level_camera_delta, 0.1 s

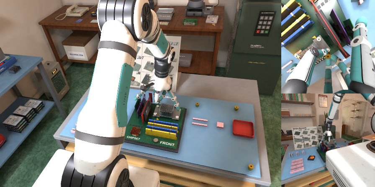R 13 695 750, -15 99 0, 28 4 96, 14, tips 0 -15 147, 102 -34 138, 9 12 146, -9 13 147, -102 -33 138. Base. Camera 792, -7 65 75, 100 10 0

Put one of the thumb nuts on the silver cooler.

R499511501500502500486t500505498i504498496m498498499r502496498l500500500 B500500500
